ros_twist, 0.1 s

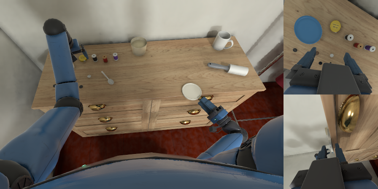R 411 -362 4, 85 53 0, 0 0 -100, 30. L 673 293 115, 23 3 -97, 25 -97 3, 94. Camera 96 -6 700, 49 -4 -87, -9 -100 0

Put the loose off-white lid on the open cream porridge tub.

right_twist: {linear: {x: 0.012, y: 0.003, z: -0.003}, angular: {x: 0.00, y: 0.00, z: 0.00}}
right_gripper: {position: 0.030}
left_twist: {linear: {x: 0.000, y: 0.000, z: 0.000}, angular: {x: 0.00, y: 0.00, z: 0.00}}
left_gripper: {position: 0.094}
